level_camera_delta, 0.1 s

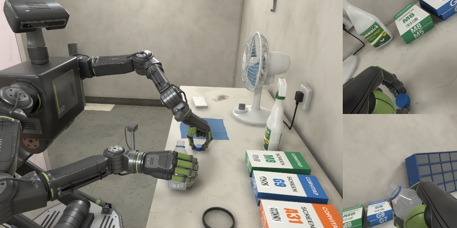R 64 440 611, 87 42 27, 48 -57 -67, 0, tips 17 42 119, 21 55 122, 4 55 122, -12 59 122, -27 65 109. L 108 525 850, 0 100 1, -100 0 -7, 23, tips 15 -28 125, 24 -65 126, 6 -66 126, -10 -40 66, -21 -39 60. Camera 540, 0 42 91, 100 -1 0

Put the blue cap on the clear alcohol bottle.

R501488522516499498500t502521491i499489496m500500500r500500500l500498500 L499498500500499500484t501485495i499506497m500506496r500500498l500500498
